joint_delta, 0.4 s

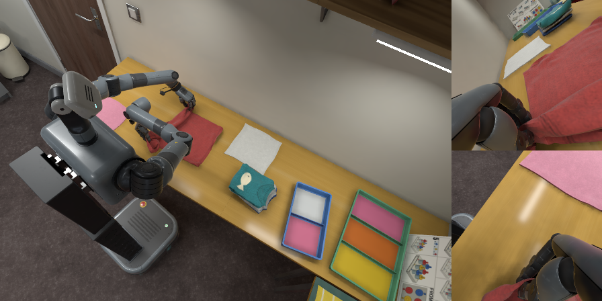R joints 63 -3 -86 76 69 -82 1, 343 155 871, -9 -65 -76, -11 76 -64, 0, tips 15 40 124, 24 51 125, 6 51 126, -13 48 121. L joints 52 33 -53 46 109 -54 -74, 669 157 861, 5 -14 -99, -30 94 -14, 0, tips 16 -45 121, 25 -59 124, 6 -58 124, -13 -54 121. Torso joints 767. Base. Camera -64 -559 2115, 45 24 -86, 63 -77 11

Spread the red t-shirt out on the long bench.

R552413459385561530492500t508539478i498475487m500487493r500500500 L503481552399539431380500t506472484i498521491m500508496r500500500 B500500500
